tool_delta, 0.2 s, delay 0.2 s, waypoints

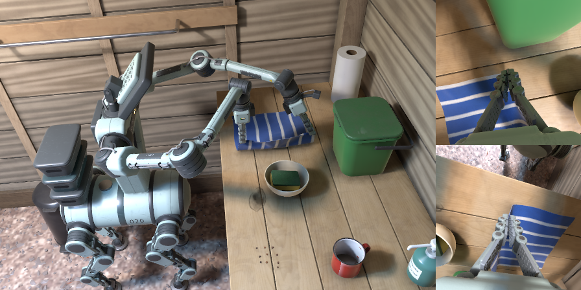R 21 1012 1143, 1 100 7, -9 -7 99, 3. L 280 1015 1173, 44 90 -5, 4 -8 -100, 2. Camera 1935, -5 67 74, 100 7 0

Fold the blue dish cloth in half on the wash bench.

R499543483502500495502 L508460478500506498502
